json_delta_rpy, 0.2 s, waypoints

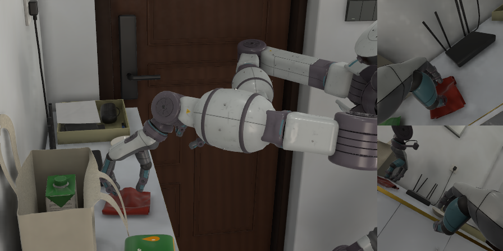R 746 -130 1007, 75 0 -67, 67 -1 75, 43, tips 21 27 153, 30 90 154, 6 90 155. L 961 163 1008, 0 0 -100, -100 9 0, 40, tips 21 -28 153, 30 -88 154, 6 -88 154. Camera 1044 1404 1679, -18 -91 -37, -98 19 1

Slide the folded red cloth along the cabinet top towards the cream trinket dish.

{"right": {"position": {"x": 0.0, "y": 0.8, "z": -0.7}, "rotation": {"roll": 0.0, "pitch": 0.1, "yaw": 0.2}, "thumb": {"thumb_x": -0.3, "thumb_y": -0.3, "thumb_z": 0.0}, "index": {"index_x": 0.0, "index_y": 0.3, "index_z": 0.0}, "middle": {"middle_x": 0.0, "middle_y": 0.3, "middle_z": 0.1}}, "left": {"position": {"x": -0.2, "y": -0.1, "z": -7.3}, "rotation": {"roll": 0.1, "pitch": -0.1, "yaw": -0.1}, "thumb": {"thumb_x": 0.0, "thumb_y": -0.5, "thumb_z": -0.3}, "index": {"index_x": 0.0, "index_y": -0.3, "index_z": -0.1}, "middle": {"middle_x": 0.0, "middle_y": 0.7, "middle_z": 0.0}}}
